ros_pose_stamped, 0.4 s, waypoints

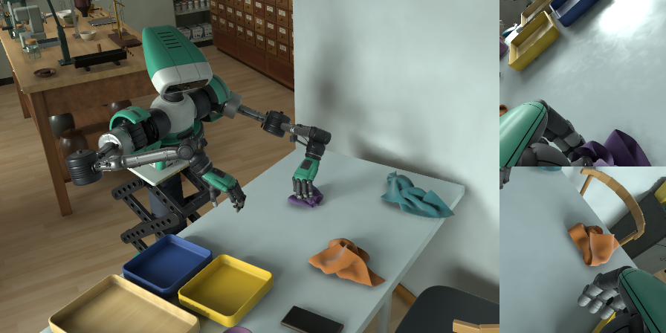R 544 -260 175, 0 0 -100, 91 42 0, 60, tips 15 9 124, 21 84 126, 4 84 125, -13 85 122, -27 87 109. L 600 87 48, 0 0 -100, 0 100 0, 0, tips 14 -48 121, 16 -60 126, 3 -57 126, -13 -50 122, -28 -53 109. Base. Camera 1501 -1344 1075, -55 69 -47, 80 59 -6
right_pose: {position: {x: 0.5435, y: -0.2596, z: 0.1750}, orientation: {x: -0.539, y: -0.842, z: 0.000, w: 0.001}}
right_gripper: {position: 0.0600}
right_thumb: {thumb_x: 0.0145, thumb_y: 0.0094, thumb_z: 0.1243}
right_index: {index_x: 0.0210, index_y: 0.0843, index_z: 0.1255}
right_middle: {middle_x: 0.0040, middle_y: 0.0845, middle_z: 0.1253}
right_ring: {ring_x: -0.0125, ring_y: 0.0845, ring_z: 0.1217}
right_little: {little_x: -0.0272, little_y: 0.0871, little_z: 0.1088}
left_pose: {position: {x: 0.6000, y: 0.0874, z: 0.0483}, orientation: {x: 0.000, y: -1.000, z: -0.001, w: 0.000}}
left_gripper: {position: 0.0000}
left_thumb: {thumb_x: 0.0142, thumb_y: -0.0477, thumb_z: 0.1209}
left_index: {index_x: 0.0165, index_y: -0.0605, index_z: 0.1261}
left_middle: {middle_x: 0.0034, middle_y: -0.0568, middle_z: 0.1259}
left_ring: {ring_x: -0.0128, ring_y: -0.0503, ring_z: 0.1219}
left_little: {little_x: -0.0278, little_y: -0.0526, little_z: 0.1087}
base: {forward: 0.0000, left: 0.0000, turn_left: 0.000}

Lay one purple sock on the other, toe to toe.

right_gripper: {position: 0.0597}
right_thumb: {thumb_x: 0.0146, thumb_y: 0.0101, thumb_z: 0.1242}
right_index: {index_x: 0.0209, index_y: 0.0845, index_z: 0.1256}
right_middle: {middle_x: 0.0041, middle_y: 0.0846, middle_z: 0.1253}
right_ring: {ring_x: -0.0125, ring_y: 0.0850, ring_z: 0.1217}
right_little: {little_x: -0.0271, little_y: 0.0871, little_z: 0.1087}
left_pose: {position: {x: 0.6009, y: 0.0857, z: 0.0451}, orientation: {x: 0.000, y: -1.000, z: 0.000, w: 0.000}}
left_thumb: {thumb_x: 0.0192, thumb_y: -0.0697, thumb_z: 0.1089}
left_index: {index_x: 0.0198, index_y: -0.0373, index_z: 0.1167}
left_middle: {middle_x: 0.0044, middle_y: -0.0468, middle_z: 0.1209}
left_ring: {ring_x: -0.0127, ring_y: -0.0513, ring_z: 0.1219}
left_little: {little_x: -0.0278, little_y: -0.0526, little_z: 0.1097}
